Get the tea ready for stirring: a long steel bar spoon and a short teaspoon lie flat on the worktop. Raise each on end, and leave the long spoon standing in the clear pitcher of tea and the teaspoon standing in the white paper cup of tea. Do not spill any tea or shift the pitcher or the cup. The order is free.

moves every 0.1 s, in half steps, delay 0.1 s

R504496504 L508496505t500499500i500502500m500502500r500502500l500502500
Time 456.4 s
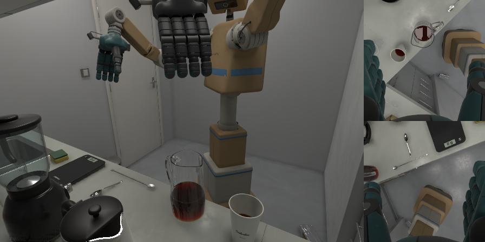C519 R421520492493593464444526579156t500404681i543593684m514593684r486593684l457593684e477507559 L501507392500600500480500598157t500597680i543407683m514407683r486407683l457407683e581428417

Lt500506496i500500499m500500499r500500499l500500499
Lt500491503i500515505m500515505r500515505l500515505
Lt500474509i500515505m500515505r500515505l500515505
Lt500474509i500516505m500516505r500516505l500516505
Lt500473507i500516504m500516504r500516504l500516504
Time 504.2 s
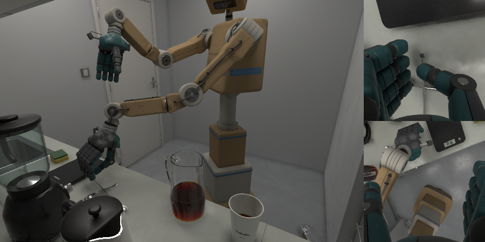C519 R421520492493593464444526579156t500404681i543593684m514593684r486593684l457593684e477507559 L406614438465590473559543568015t500503675i543463683m514463683r486463683l457463683e513542467

hold
hold
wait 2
L506500499500500502500
L509506493
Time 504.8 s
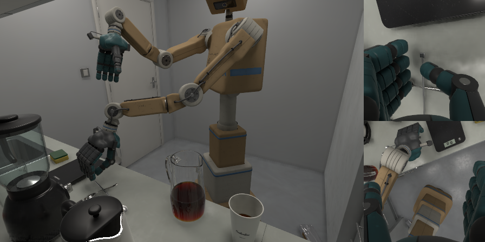C519 R421520492493593464444526579156t500404681i543593684m514593684r486593684l457593684e477507559 L406614438465590473559543568018t500506677i543463683m514463683r486463683l457463683e513542467

L511512491
L511514493502502500500
L511518495
L511516495
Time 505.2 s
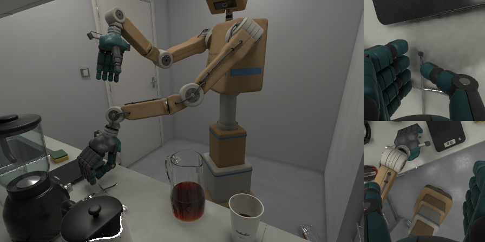C519 R421520492493593464444526579156t500404681i543593684m514593684r486593684l457593684e477507559 L408619435465590474559543568018t500506677i543463683m514463683r486463683l457463683e513542465

L508512499
L506508501
L504502500
L504498500
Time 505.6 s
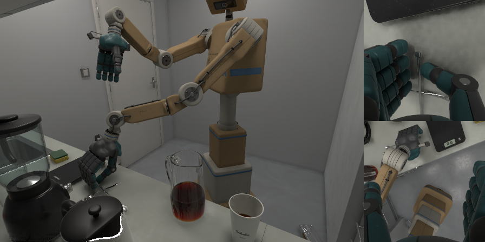C519 R421520492493593464444526579156t500404681i543593684m514593684r486593684l457593684e477507559 L408622434465590474559543568018t500506677i543463683m514463683r486463683l457463683e512541465

L502494500
Lt500501500
hold
hold
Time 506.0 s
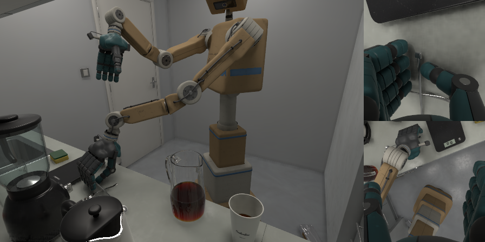C519 R421520492493593464444526579156t500404681i543593684m514593684r486593684l457593684e477507559 L407622434464590474559543568018t500507677i543463683m514463683r486463683l457463683e511539465

hold
hold
L510494505
hold
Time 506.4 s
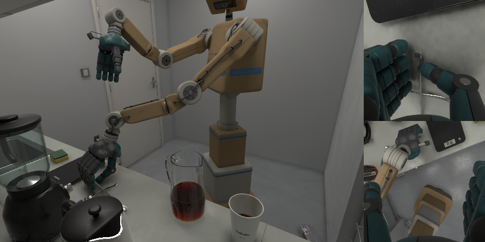C519 R421520492493593464444526579156t500404681i543593684m514593684r486593684l457593684e477507559 L407622434464590474559543568019t500507677i543463683m514463683r486463683l457463683e511540465

hold
Lt500501501
Lt500502501
Lt500502502i500508501m500508501r500508501l500508501
Lt500502501i500506502m500506502r500506502l500506502
Li500506502m500506502r500506502l500506502
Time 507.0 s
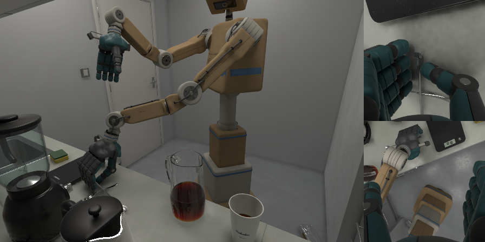C519 R421520492493593464444526579156t500404681i543593684m514593684r486593684l457593684e477507559 L407622434464590474559543568015t500507677i543466684m514466684r486466684l457466684e511540465

L508494503i500508501m500508501r500508501l500508501
Li500509500m500509500r500509500l500509500
Lt500503502i500510499m500510499r500510499l500510499
Li500511498m500511498r500511498l500511498
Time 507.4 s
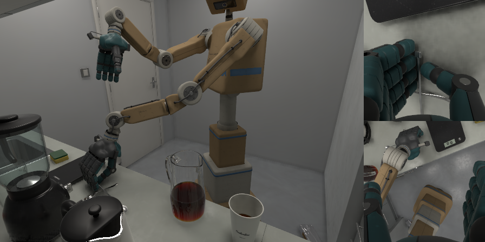C519 R421520492493593464444526579156t500404681i543593684m514593684r486593684l457593684e477507559 L407622434464590474559543568006t500507677i543475685m514475685r486475685l457475685e511540465

hold
Lt500503501i500509498m500509498r500509498l500509498
Lt500502500i500510497m500510497r500510497l500510497
Lt500501499i500511497m500511497r500511497l500511497
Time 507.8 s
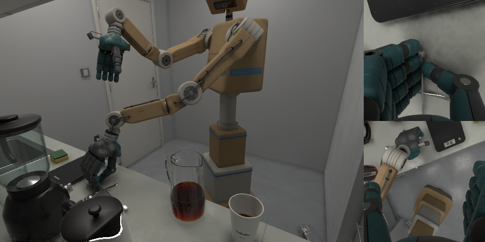C519 R421520492493593464444526579156t500404681i543593684m514593684r486593684l457593684e477507559 L407622434464590474559543568000t500509678i543483684m514483684r486483684l457483684e511540465

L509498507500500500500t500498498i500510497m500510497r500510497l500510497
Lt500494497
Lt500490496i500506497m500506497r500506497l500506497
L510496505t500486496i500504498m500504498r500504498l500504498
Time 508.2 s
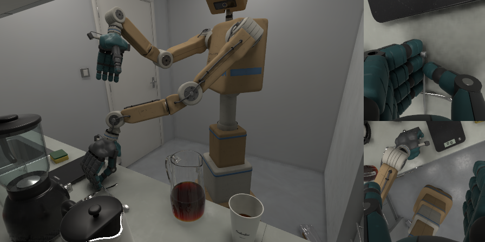C519 R421520492493593464444526579156t500404681i543593684m514593684r486593684l457593684e477507559 L407622434464590474559543568000t500512678i543487683m514487683r486487683l457487683e512540465

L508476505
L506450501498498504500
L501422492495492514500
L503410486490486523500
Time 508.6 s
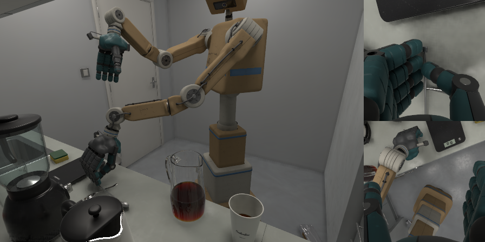C519 R421520492493593464444526579156t500404681i543593684m514593684r486593684l457593684e477507559 L408615433462589473557545568000t500505677i543488683m514488683r486488683l457488683e514543464

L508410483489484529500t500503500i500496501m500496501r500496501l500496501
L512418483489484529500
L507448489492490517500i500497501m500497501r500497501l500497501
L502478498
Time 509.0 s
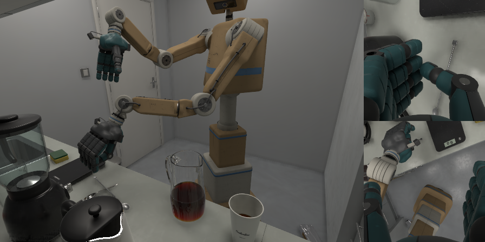C519 R421520492493593464444526579156t500404681i543593684m514593684r486593684l457593684e477507559 L409598429450578462539559570000t500506677i543485683m514485683r486485683l457485683e525552464

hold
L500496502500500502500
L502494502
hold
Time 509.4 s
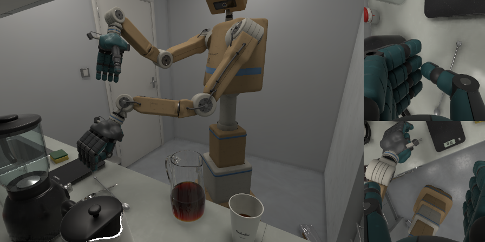C519 R421520492493593464444526579156t500404681i543593684m514593684r486593684l457593684e477507559 L409597429449577462538560570000t500507677i543485684m514485684r486485684l457485684e526553464

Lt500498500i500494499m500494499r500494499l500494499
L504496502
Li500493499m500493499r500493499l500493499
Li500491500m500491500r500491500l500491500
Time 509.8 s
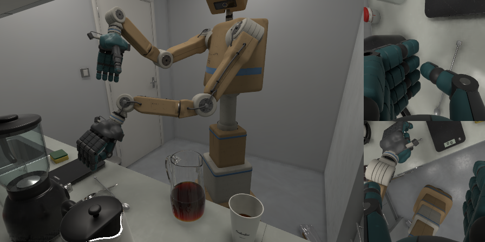C519 R421520492493593464444526579156t500404681i543593684m514593684r486593684l457593684e477507559 L409597429449577462538560570000t500506677i543480683m514480683r486480683l457480683e526553464

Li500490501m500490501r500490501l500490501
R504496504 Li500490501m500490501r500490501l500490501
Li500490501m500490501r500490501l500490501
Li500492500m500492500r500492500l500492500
